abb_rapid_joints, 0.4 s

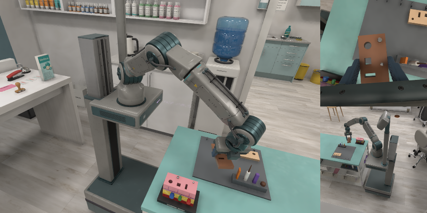R joints 44 56 28 75 -4 72 48, 577 -191 165, -17 43 -89, 93 37 0, 56. Torso joints 582. Base. Camera 515 -763 666, -30 81 -50, 93 37 5
MoveAbsJ [43.6,56.5,28.5,75.2,-4.4,72.2,47.9], vmax, fine, tool0;
g_MoveTo 55.7;
Set_torso [582.0];
Set_base [0.0,0.0,0.0];

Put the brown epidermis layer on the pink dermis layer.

MoveAbsJ [44.2,57.7,29.2,73.3,-11.9,78.6,33.5], vmax, fine, tool0;
g_MoveTo 46.9;
